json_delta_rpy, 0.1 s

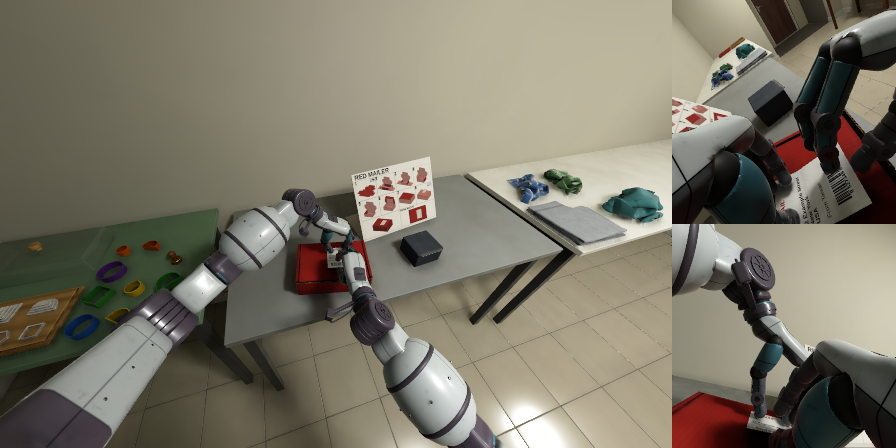R 628 -17 905, 65 29 -70, 75 -11 65, 16, tips 21 39 153, 30 75 155, 6 76 155. L 719 -5 885, 0 -1 -100, -22 98 -1, 28, tips 22 -36 152, 30 -85 154, 6 -84 154. Base. Head 0 42. Camera 154 0 1518, 74 0 -67, 0 -100 0

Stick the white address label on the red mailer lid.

{"left": {"grip": 0.28}}
